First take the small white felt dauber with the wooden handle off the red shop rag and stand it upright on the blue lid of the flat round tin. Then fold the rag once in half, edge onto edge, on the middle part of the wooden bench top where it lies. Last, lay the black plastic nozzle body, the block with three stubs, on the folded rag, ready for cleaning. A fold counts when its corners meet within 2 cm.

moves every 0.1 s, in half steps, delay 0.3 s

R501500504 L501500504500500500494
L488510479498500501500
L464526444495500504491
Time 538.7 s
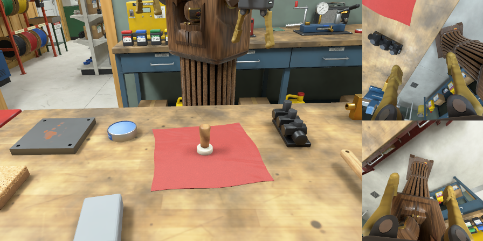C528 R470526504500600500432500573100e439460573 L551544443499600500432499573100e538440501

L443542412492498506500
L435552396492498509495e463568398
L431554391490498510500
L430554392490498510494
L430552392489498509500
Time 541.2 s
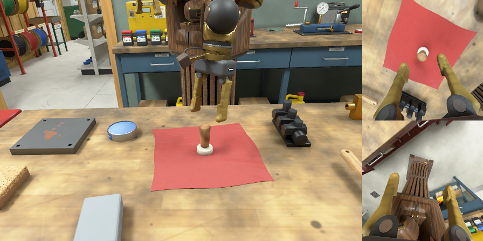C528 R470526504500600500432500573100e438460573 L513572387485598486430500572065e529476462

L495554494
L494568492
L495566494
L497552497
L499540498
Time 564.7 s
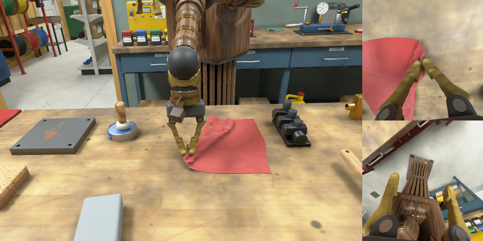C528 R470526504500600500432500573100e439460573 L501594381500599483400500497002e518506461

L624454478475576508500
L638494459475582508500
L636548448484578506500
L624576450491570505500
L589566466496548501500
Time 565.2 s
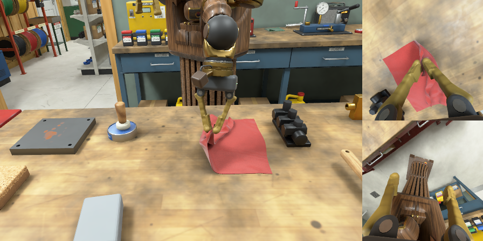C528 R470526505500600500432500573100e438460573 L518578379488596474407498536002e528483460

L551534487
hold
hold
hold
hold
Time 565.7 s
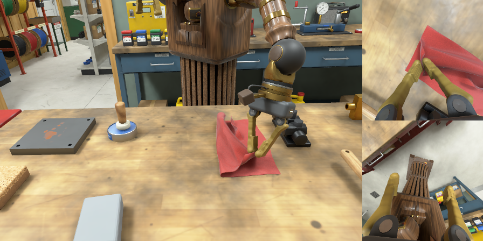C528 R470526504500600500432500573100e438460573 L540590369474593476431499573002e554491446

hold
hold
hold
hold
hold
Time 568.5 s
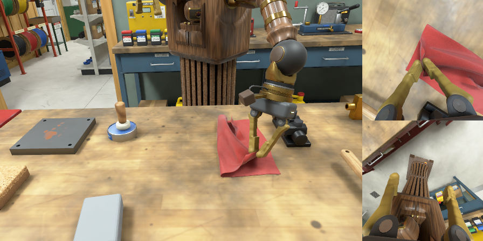C528 R470526504500600500432500573100e438460573 L540590370474593476432500573002e554491446

hold
hold
hold
hold
hold
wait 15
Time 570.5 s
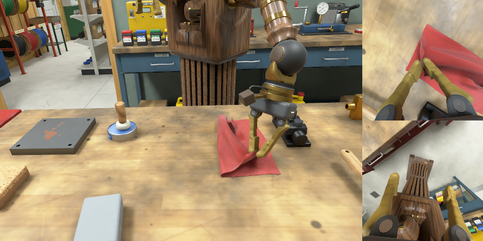C528 R470526504500600500432500573100e438460573 L540590370474593476432500573002e554491446

hold
hold
hold
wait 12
L524496501502496499500
L540496498503492497500
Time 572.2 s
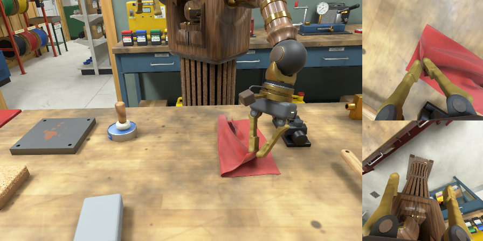C528 R470526504500600500432500573100e438460573 L540590370474593476432500573002e554491446

L540496498
hold
hold
hold
hold
hold
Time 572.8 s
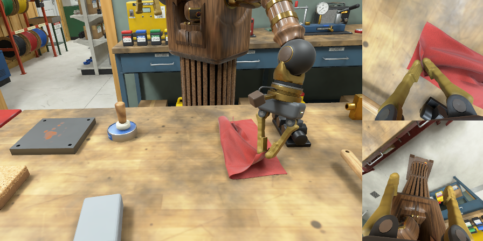C528 R470526504500600500432500573100e438460573 L545590369475594476429499571002e556492445

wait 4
L476462509500490500500e448510509
L447426515502482499500e423486522
L422396518502476496500
L426400520503476495500
L480460511503488497500
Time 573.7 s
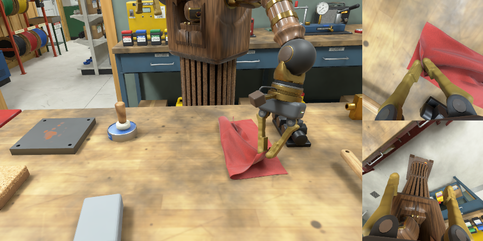C528 R470526504500600500432500573100e438460573 L544589369476594476428499570002e555491446

L546530499502502499500
L595582489502512499500
L605594486500514500500
L579566492498510501500
L543532498498506501500
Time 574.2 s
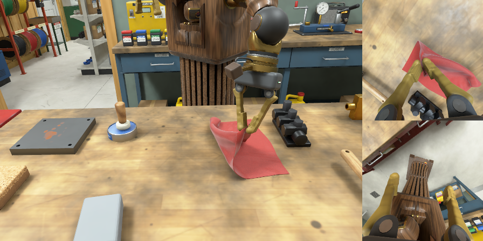C528 R470526505500600500432500573100e439460573 L535576371481595476421500561002e545483451

hold
hold
hold
hold
hold
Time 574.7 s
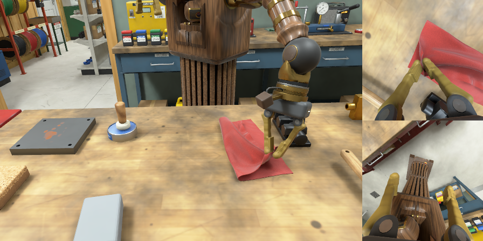C528 R470526504500600500432500573100e439460573 L548589368479595477425499567002e556493445

hold
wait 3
L504496505500500500540
L504496505500500500540
L505496506500500500540
L504496505497500500533
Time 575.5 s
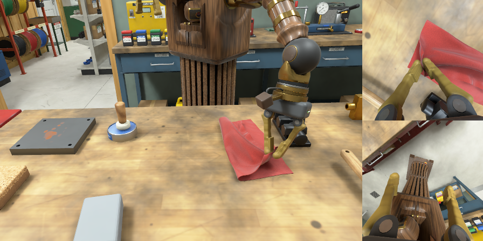C528 R470526504500600500432500573100e439460573 L548590368479595477425500567002e556493445

L504496505
hold
L504500505500498500500
L507514502502492499500
L513528497503488497485
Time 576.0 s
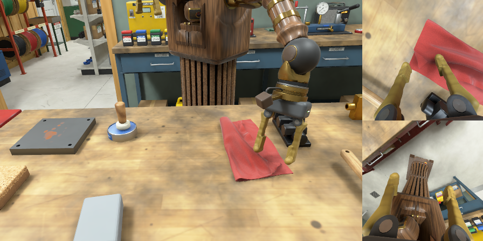C528 R470526504500600500432500573100e439460573 L548589368479595477426500567056e556493445

L528526487503488497500
L544514474502492499476
L554502468
L557492469498500501493
L546474478
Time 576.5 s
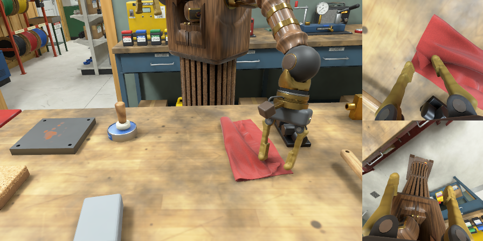C528 R470526504500600500432500573100e439460573 L551594366482596478422500562038e555497445

L531454490500498500500
L502444519502490499500
L477444550506478498500e436450514
L453452585510466497500
L444462605515458496500
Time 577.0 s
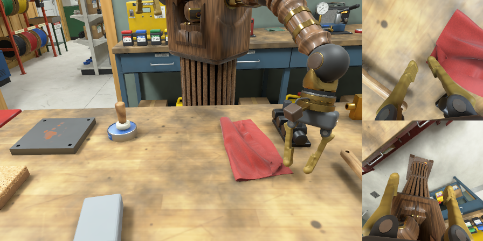C528 R470526504500600500432500573100e439460573 L559590360482596478421499562024e563505442

L445476623516454494500
L452486630519454495500
L457496634519454495500e394474554
L458502635519454495500
L460504637519452495500
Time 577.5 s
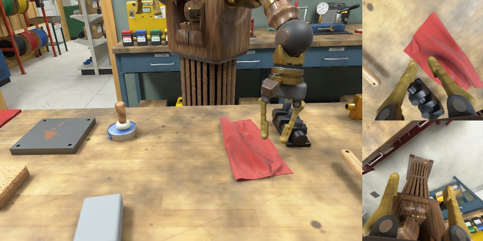C528 R470526504500600501432500573100e439460573 L549583378489598482408497539024e548485450

L460504637519452495500
L461504638519452495500
L463506631519456495500e413512561
L474504594513468497500e432522543
L486504553
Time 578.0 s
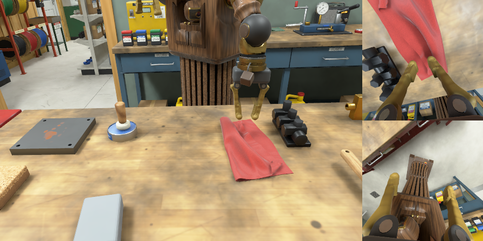C528 R470526504500600501432500573100e439460573 L540583406497600493400498506024e531474463

hold
hold
L504500505503500500500
L503498503
L504498502
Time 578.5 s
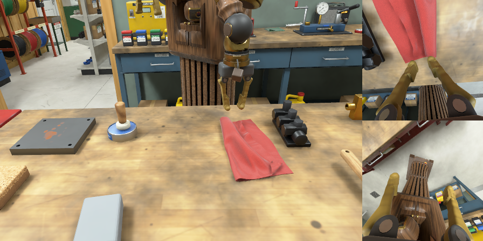C528 R470526504500600500432500573100e439460573 L536584420500600499401500488024e521472472

hold
L504500499498518501500
L506504492498552501500
L507508486498582501500
L508510481500600500500
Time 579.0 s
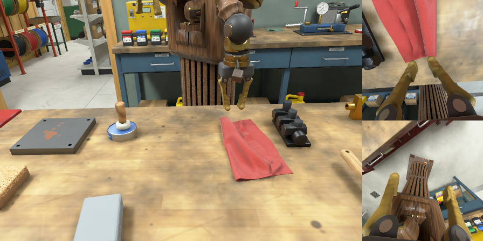C528 R470526504500600500432500573100e439460573 L536584421500600501401500489024e521472472

L509510480500604500500e522524467
L509510480500606500500e520526468
L510510481498606501500e522528467
L509512482498606501500
L510512481498604501500
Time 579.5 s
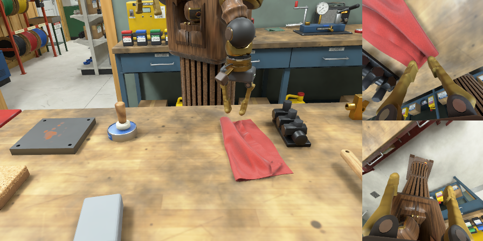C528 R470526504500600500432500573100e438460573 L536586417500600501412500548024e528471467

L508510481498604501500
L507516484498586501500
L506526492498554501500
L506534498
L504534502
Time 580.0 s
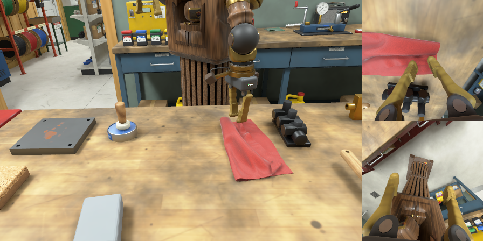C528 R470526504500600500432500573100e438460573 L538589413500600500471499596024e537471461

L504526502
hold
L503506503500500500492
L503502503
L503502503500500500490
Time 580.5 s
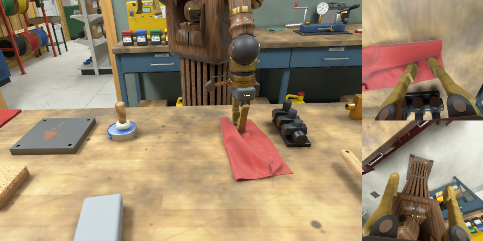C528 R470526504500600500432500573100e438460573 L538595412499600500487500599024e541476456

hold
L504502502500498500495
L504502502500498500495
L503488500
L499458496
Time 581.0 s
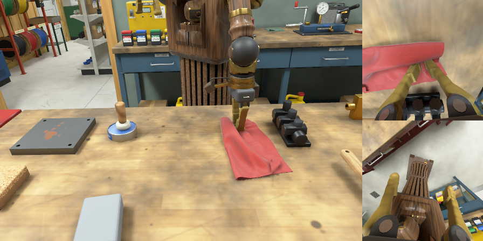C528 R470526504500600500432500573100e439460573 L538596412500600500488500599010e541476456

L498446494e468494518
L499456496
hold
hold
hold
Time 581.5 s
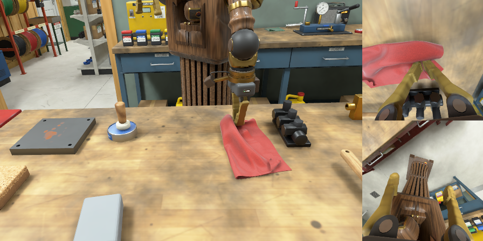C528 R470526504500600500432500573100e439460573 L537590411500600500487500599002e540474458

hold
hold
hold
hold
hold
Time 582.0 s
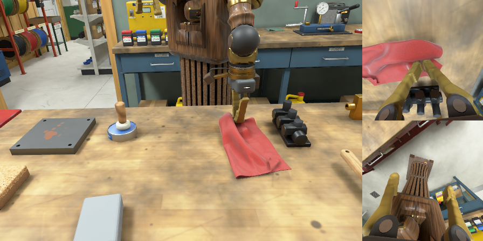C528 R470526504500600500432500573100e439460573 L537589411500600500487499599002e539472459

hold
hold
hold
L505516506
L508534509
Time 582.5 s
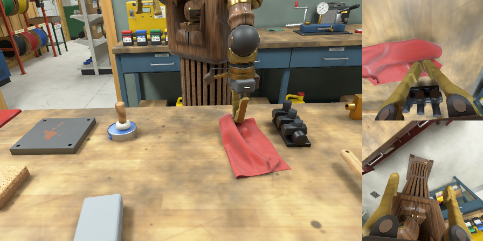C528 R470526504500600500432500573100e438460573 L537589411500600500487500599002e539472459

L509542511
L508536506
L507520505
L504508505497500500513
L503500503
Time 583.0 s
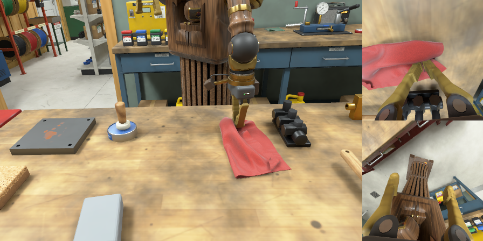C528 R470526504500600500432500573100e438460573 L537594411500600501487499599002e539475457

L501498502500500500500
hold
hold
hold
hold
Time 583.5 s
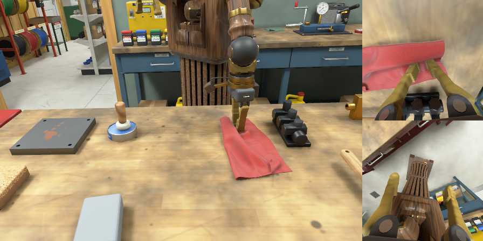C528 R470526505500600500432500573100e438460573 L538596412500600500487500599015e540476456

hold
L504498502
L504496502
L503496503
L504496505500500500492
